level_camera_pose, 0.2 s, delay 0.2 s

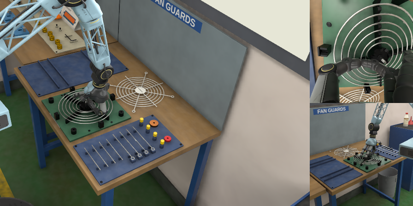R -176 1131 1298, -13 98 13, -70 -19 69, 0, tips 0 -12 157, 30 119 162, 0 8 160, -30 116 164. Camera 1164, 7 63 77, 99 -11 0
R456783575487598513430481569000t500500500i500500500m500500500r500500500

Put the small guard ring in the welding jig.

R456783574486598513430481569025t500482502i500505495m500512501r500507493
